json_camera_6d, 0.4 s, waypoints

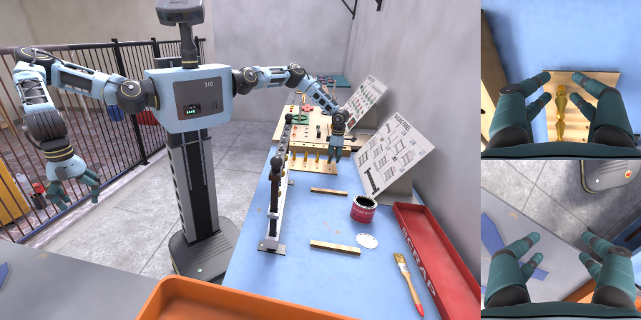R -456 110 662, 3 88 47, 93 -20 31, 59, tips 19 -38 131, 19 37 131, -19 37 131, -19 -37 131. L 485 -10 1213, 3 88 47, -25 47 -85, 30, tips 18 23 131, 19 -23 131, -19 -23 131, -19 23 131. Base. Camera 618, -3 -88 -47
{"right": {"position": [-0.456, 0.110, 0.662], "rotation": [-0.365, -0.431, 0.825, 0.930, -0.200, 0.307], "gripper": 0.059, "thumb": [0.019, -0.038, 0.131], "index": [0.019, 0.037, 0.131], "middle": [-0.019, 0.037, 0.131], "ring": [-0.019, -0.037, 0.131]}, "left": {"position": [0.485, -0.010, 1.213], "rotation": [0.967, 0.093, -0.238, -0.253, 0.465, -0.848], "gripper": 0.030, "thumb": [0.018, 0.023, 0.131], "index": [0.019, -0.023, 0.131], "middle": [-0.019, -0.023, 0.131], "ring": [-0.019, 0.023, 0.131]}, "base": [0.000, 0.000, 0.000]}

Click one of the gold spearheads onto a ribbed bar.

{"right": {"position": [-0.456, 0.110, 0.662], "rotation": [-0.365, -0.431, 0.825, 0.930, -0.200, 0.307], "gripper": 0.059, "thumb": [0.019, -0.038, 0.131], "index": [0.019, 0.038, 0.131], "middle": [-0.019, 0.038, 0.131], "ring": [-0.019, -0.038, 0.131]}, "left": {"position": [0.485, -0.010, 1.213], "rotation": [0.967, 0.091, -0.238, -0.253, 0.465, -0.848], "gripper": 0.019, "thumb": [0.018, 0.018, 0.131], "index": [0.019, -0.018, 0.131], "middle": [-0.019, -0.018, 0.131], "ring": [-0.019, 0.018, 0.131]}, "base": [0.000, 0.000, 0.000]}
